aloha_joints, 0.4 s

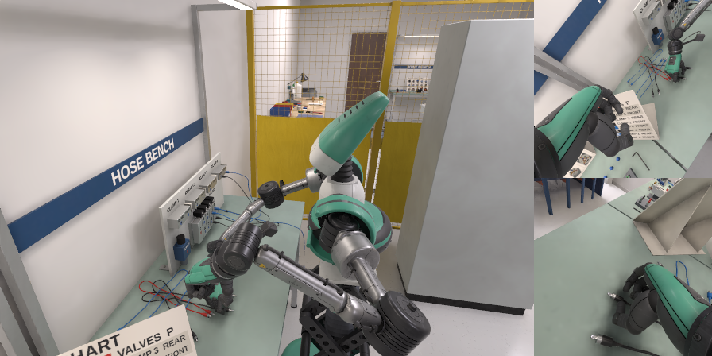R joints 71 1 -97 62 -72 49 139, 390 179 15, -21 -1 -98, -5 100 0, 10, tips 18 29 107, 17 65 108, 6 43 74, -10 40 66, -22 39 60. L joints 103 115 -68 111 114 -87 -23, 290 483 380, 0 0 -100, -91 42 0, 10, tips 17 -29 107, 18 -65 108, 6 -44 74, -10 -40 66, -21 -39 60. Torso joints 337. Base. Camera 77 950 886, 18 -90 -40, -98 -20 -1
[1.804, 2.003, -1.191, 1.934, 1.987, -1.527, -0.407, 0.10, 0.017, -0.029, 0.107, 0.018, -0.065, 0.108, 0.006, -0.044, 0.074, -0.010, -0.040, 0.066, -0.021, -0.039, 0.060, 1.240, 0.011, -1.691, 1.085, -1.254, 0.863, 2.432, 0.10, 0.018, 0.029, 0.107, 0.017, 0.065, 0.108, 0.006, 0.043, 0.074, -0.010, 0.040, 0.066, -0.022, 0.039, 0.060, 0.337, 0.000, 0.000, 0.000]

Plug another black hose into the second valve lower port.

[1.804, 2.003, -1.190, 1.934, 1.987, -1.527, -0.407, 0.10, 0.017, -0.029, 0.106, 0.017, -0.065, 0.108, 0.006, -0.044, 0.075, -0.011, -0.040, 0.066, -0.021, -0.040, 0.059, 1.206, 0.005, -1.702, 1.061, -1.259, 0.841, 2.404, 0.10, 0.018, 0.029, 0.107, 0.017, 0.065, 0.108, 0.006, 0.043, 0.074, -0.010, 0.040, 0.066, -0.022, 0.039, 0.059, 0.337, 0.000, 0.000, -0.001]
